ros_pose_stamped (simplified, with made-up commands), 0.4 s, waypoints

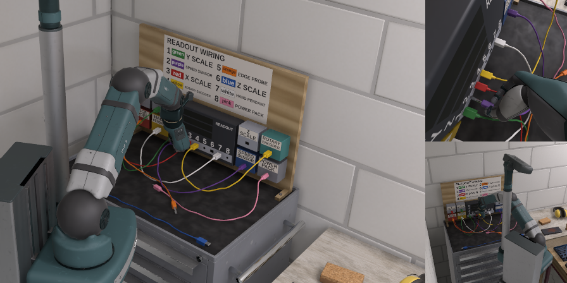R 138 687 75, -38 65 -66, 56 -40 -72, 2, tips 17 28 125, 18 49 120, 5 40 64. Base. Camera 471 -1155 1118, -10 87 -48, 99 15 6
pose: {position: {x: 0.1376, y: 0.6872, z: 0.0746}, orientation: {x: -0.835, y: -0.361, z: 0.047, w: 0.412}}
gripper: {position: 0.0017}
thumb: {thumb_x: 0.0169, thumb_y: 0.0279, thumb_z: 0.1255}
index: {index_x: 0.0177, index_y: 0.0492, index_z: 0.1202}
middle: {middle_x: 0.0051, middle_y: 0.0399, middle_z: 0.0638}
base: {forward: 0.0000, left: 0.0000, turn_left: 0.000}

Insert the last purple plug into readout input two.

pose: {position: {x: 0.1399, y: 0.6911, z: 0.0743}, orientation: {x: -0.835, y: -0.361, z: 0.048, w: 0.413}}
gripper: {position: 0.0000}
thumb: {thumb_x: 0.0192, thumb_y: 0.0482, thumb_z: 0.1195}
index: {index_x: 0.0194, index_y: 0.0385, index_z: 0.1152}
middle: {middle_x: 0.0050, middle_y: 0.0395, middle_z: 0.0644}
